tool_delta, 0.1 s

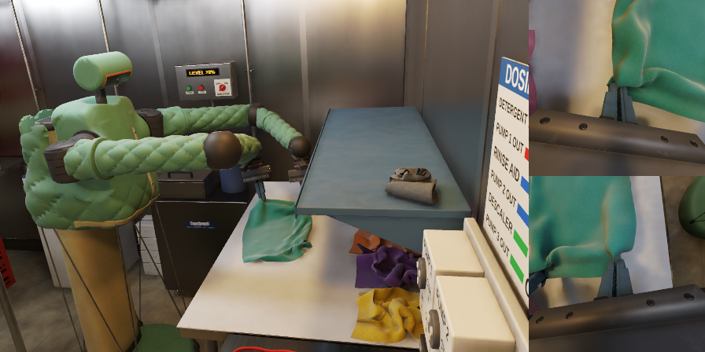R -60 679 1609, 15 94 -31, -95 23 21, 3. L 115 682 1566, 5 94 -34, -96 14 23, 3. Base. Camera 1646, -3 34 94, 100 8 0

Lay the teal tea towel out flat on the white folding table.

R465505509490500500498 L467500507493503500497 B500500500
